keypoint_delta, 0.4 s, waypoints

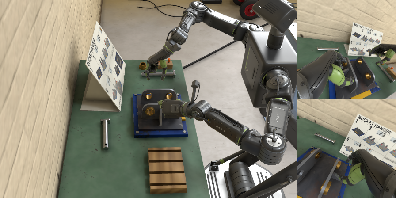R 68 1066 1542, 1 96 -28, -100 0 -4, 32, tips 15 15 124, 15 79 125, 6 43 74, -10 40 66, -22 39 60. L 124 1063 1347, -4 57 82, 100 0 5, 37, tips 15 -12 124, 15 -83 125, 6 -44 74, -10 -40 66, -22 -39 60. Base. Camera 2072, 2 61 79, 100 -3 0

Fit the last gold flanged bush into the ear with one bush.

R483495573502510547493510546t500500500i500500500m500500499r500500500l500500499 L519495501497492506506492507t500500500i500500500m500500500r500500500l500500500 B500500500
